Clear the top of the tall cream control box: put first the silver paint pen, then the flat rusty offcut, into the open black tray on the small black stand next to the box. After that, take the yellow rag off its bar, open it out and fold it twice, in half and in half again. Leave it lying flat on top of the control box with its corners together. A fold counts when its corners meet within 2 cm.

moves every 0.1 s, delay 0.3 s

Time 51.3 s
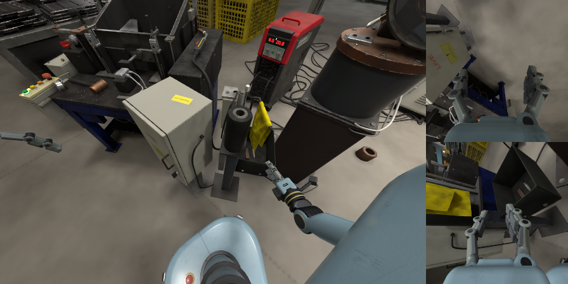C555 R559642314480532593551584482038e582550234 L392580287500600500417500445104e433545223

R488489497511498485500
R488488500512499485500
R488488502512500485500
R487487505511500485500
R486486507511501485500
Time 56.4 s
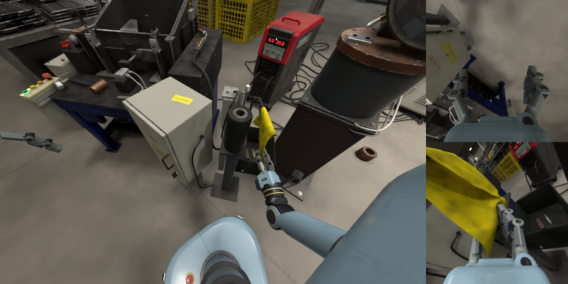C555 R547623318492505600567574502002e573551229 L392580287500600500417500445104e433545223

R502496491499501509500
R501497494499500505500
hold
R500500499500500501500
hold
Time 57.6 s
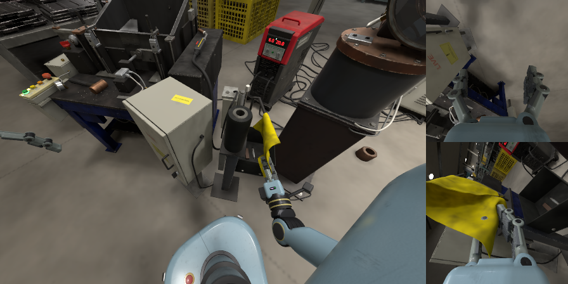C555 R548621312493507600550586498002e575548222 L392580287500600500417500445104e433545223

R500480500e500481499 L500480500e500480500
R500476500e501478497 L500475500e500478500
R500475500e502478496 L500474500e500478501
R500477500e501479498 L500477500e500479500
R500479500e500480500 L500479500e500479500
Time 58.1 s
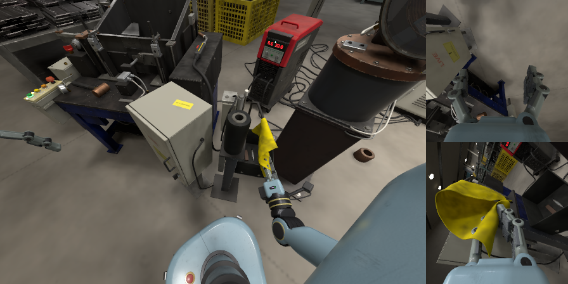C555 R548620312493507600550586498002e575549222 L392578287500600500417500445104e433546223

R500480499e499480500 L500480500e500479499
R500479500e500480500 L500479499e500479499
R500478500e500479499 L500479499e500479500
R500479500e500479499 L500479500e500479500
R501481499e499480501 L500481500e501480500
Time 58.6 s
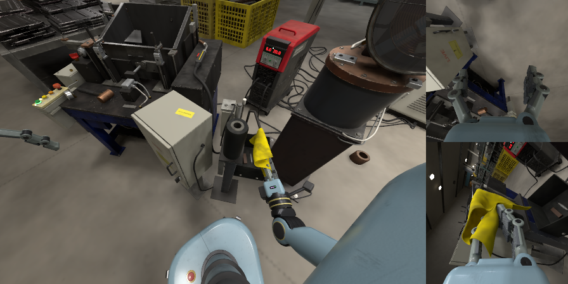C555 R547620312493507600550586498002e575548221 L391578287500600500417500445104e433544223

R501480500e500480500 L501479500e501479500
R500479500e500480500 L501479500e501479500
R500479500e500479500 L500479500e500479500
R500479499e500479500 L500479500e500479500
R500480500e499480501 L500480500e500479500
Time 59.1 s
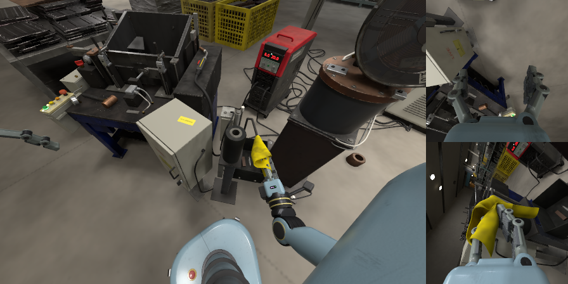C555 R547620312493507600550586498002e576549221 L392578287500600500417500445104e433545223

R500481500e499480501 L500481500e500480499
R500483500e498482503 L500484499e501481499
R500488500e497486504 L500489499e501484498
L500495500
hold
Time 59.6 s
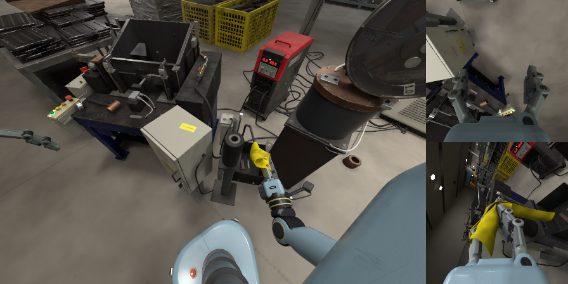C555 R547621312493507600550586498002e575550222 L391580287500600500417500445104e433545223

hold
hold
hold
hold
R500499500
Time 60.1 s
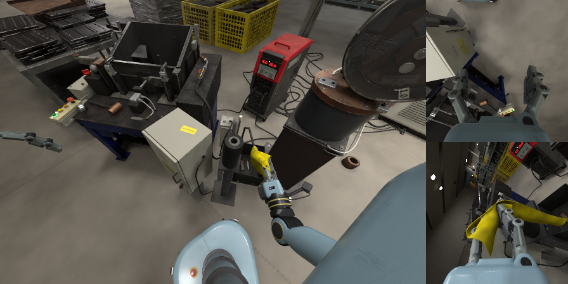C555 R547621312493507600550586498002e575549222 L391580287500600500417500445104e433545223

hold
hold
hold
hold
hold
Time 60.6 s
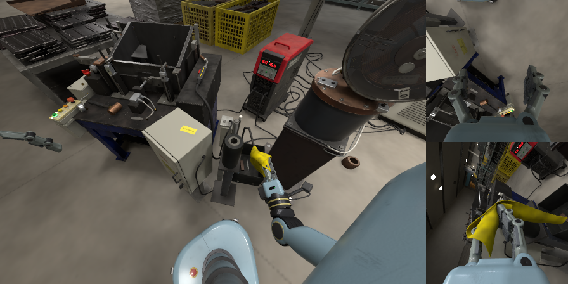C555 R547621312493507600550586498002e575549222 L391580287500600500417500445104e433545223

hold
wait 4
R498493501499499504500
R496485502497498509500
R495479503496497514500
R494475503496497516500
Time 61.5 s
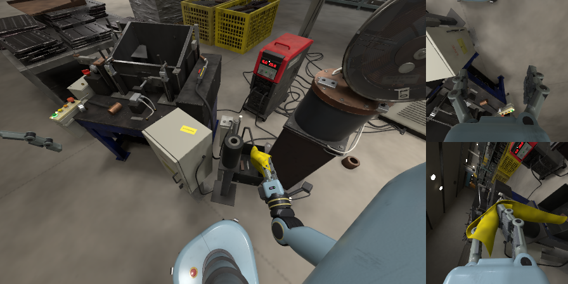C555 R547621312493507600550587498002e575549221 L391580287500600500417500445104e433545223

R493473504495496517500
R493472504495495518500
R492472504496495518500
R490472503496495517500
R487473502495494517500
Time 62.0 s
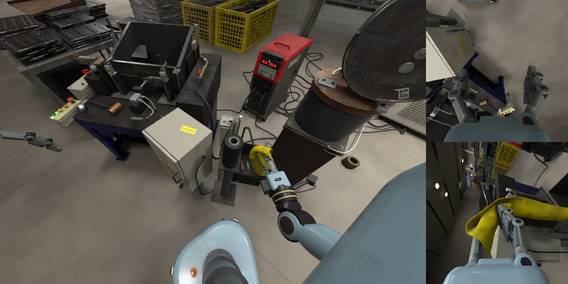C555 R544607314483513598521597491002e584542213 L391580287500600500417500445104e433545223

R485473501495493517500
R484472500496492517500
R482473499496492516500
R480473498495491516500
R479473498495490516500
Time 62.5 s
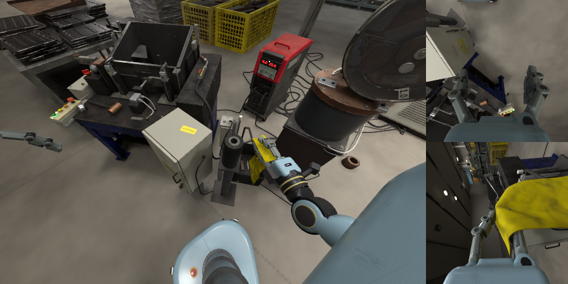C555 R536592315468514594491598482002e590537209 L391580287500600500417500445104e433545223

R478474498496490516500
R477475497496490516500
R476475497495489515500
R475476497495489515500
R473477498494489514500
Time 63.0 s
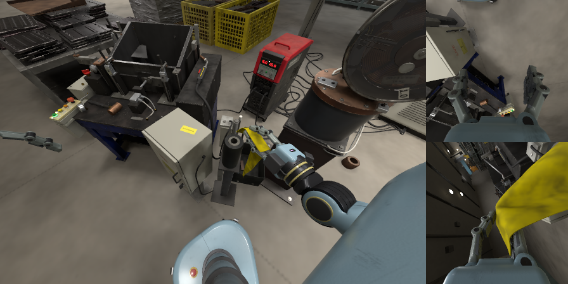C555 R526579314451511586469591471002e593534207 L391580287500600500417500445104e433545223

R472477499493488514500
R472478500492488514500
R471479500492488513500
R469481500491488513500
R468482501490488512500
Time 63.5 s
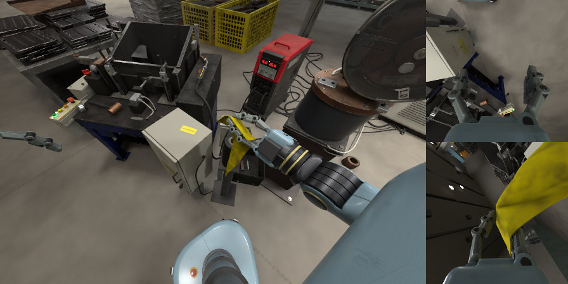C555 R510565313431504572453574452002e592536210 L391580287500600500417500445104e433545223

R468484501489488511500
R469485501488488510500
R469487502487488510500
R468488503487488509500
R468489504487489509500
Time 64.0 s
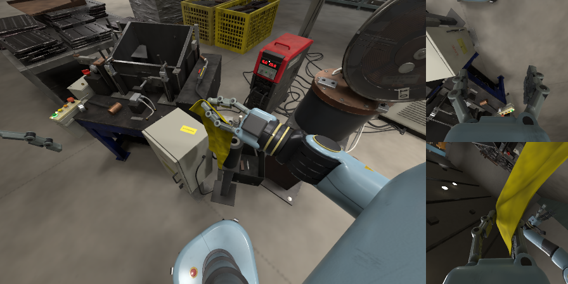C555 R495556313419500558451554432002e585543216 L391580287500600500417500445104e433545223

R469491504486489508500
R471492504486489507500
R472494506485489507500
R473496507484489506500
R474498507484490505500
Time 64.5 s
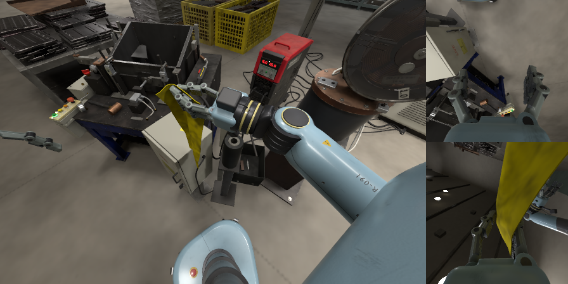C555 R479550315409497542459527413002e573551225 L391580287500600500417500445104e433545223

R475499507484490504500
R476501507484490503500
R477502507483491502500
R478502507483491502500
R478503506484491502500
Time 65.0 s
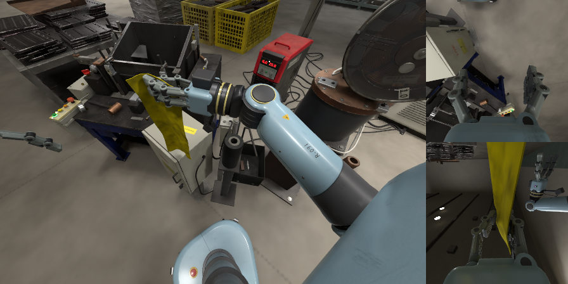C555 R463548319403498524477494403002e562555239 L391580287500600500417500445104e433545223

R477504504484491501500
R476504500483491501500
R476504497483491501500
R477506493485491500500
R478506491486491499500
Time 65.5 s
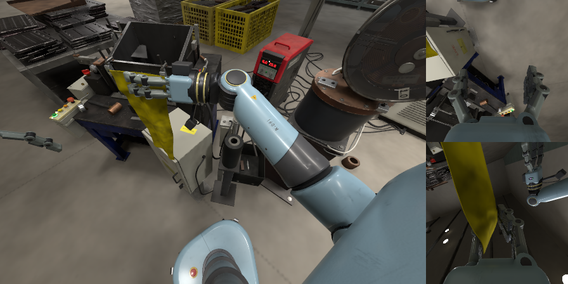C555 R452550322400499509491466406002e551556251 L391580287500600500417500445104e433545223

R484505492489493499500
R490503495493496499500
R496501497497498500500
hold
hold
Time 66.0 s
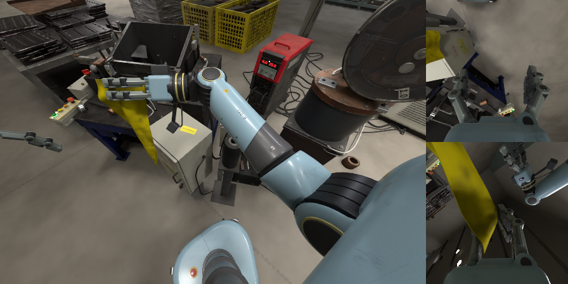C555 R441553318400500494504443418002e542555255 L391580287500600500417500445104e433545223

R500500500
hold
hold
hold
hold
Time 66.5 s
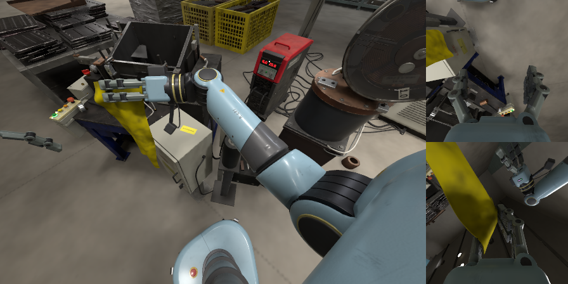C555 R440553318400500494505442418002e541555255 L391580287500600500417500445104e433544223

hold
hold
hold
hold
hold
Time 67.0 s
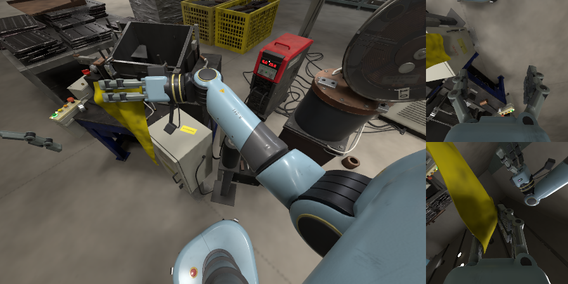C555 R440553318400500494505443418002e541555255 L391580287500600500417500445104e433544223

hold
hold
hold
hold
hold
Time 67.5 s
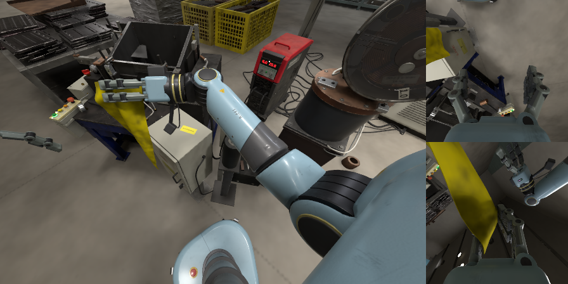C555 R440553318400500494505443418002e541555255 L391580287500600500417500445104e433544223

hold
hold
hold
hold
hold
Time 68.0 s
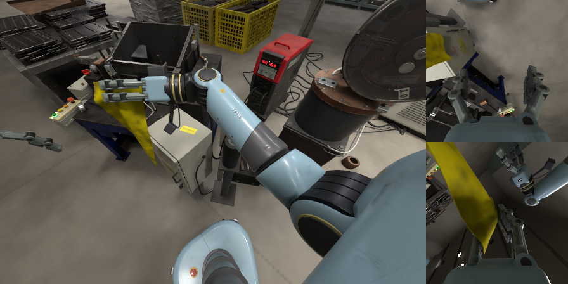C555 R440553318400500494505443418002e541555255 L391580287500600500417500445104e433544223

hold
hold
hold
hold
hold
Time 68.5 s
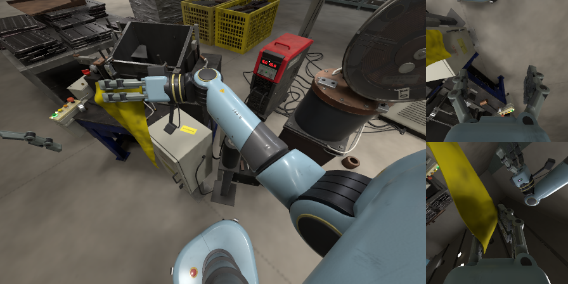C555 R440553318400500494505443418002e541555255 L391580287500600500417500445104e433544223

hold
hold
hold
hold
hold
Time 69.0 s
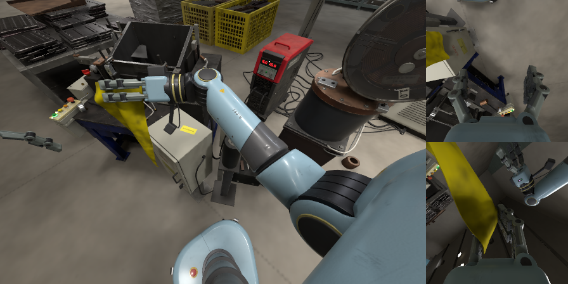C555 R440553318400500494505443418002e541555255 L391580287500600500417500445104e433544223

hold
hold
hold
hold
hold
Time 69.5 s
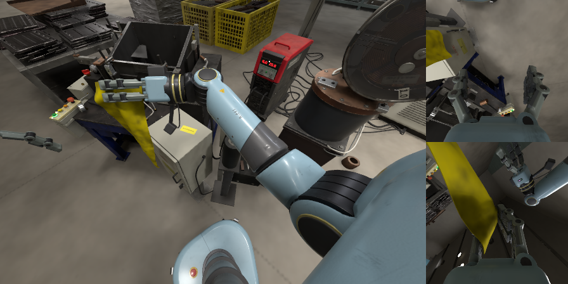C555 R440553318400500494505443418002e541555255 L391580287500600500417500445104e433544223

hold
hold
hold
hold
hold
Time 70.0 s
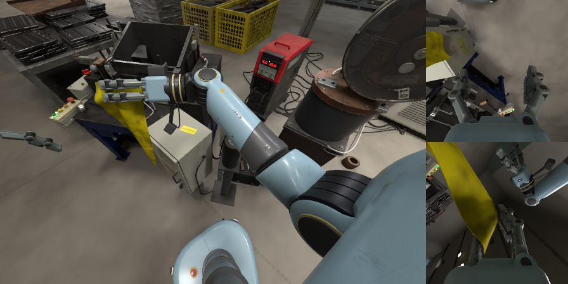C555 R440553318400500494505443418002e541555255 L391580287500600500417500445104e433544223

hold
hold
hold
hold
hold
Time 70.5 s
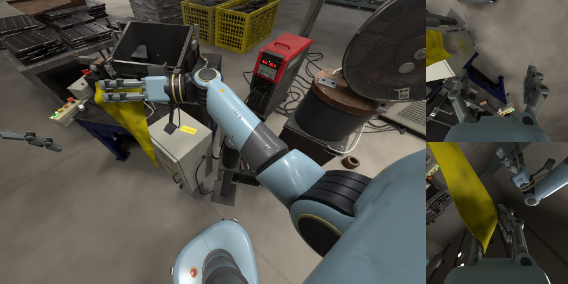C555 R440553318400500494505443418002e541555255 L391580287500600500417500445104e433544223

hold
hold
hold
hold
hold
hold
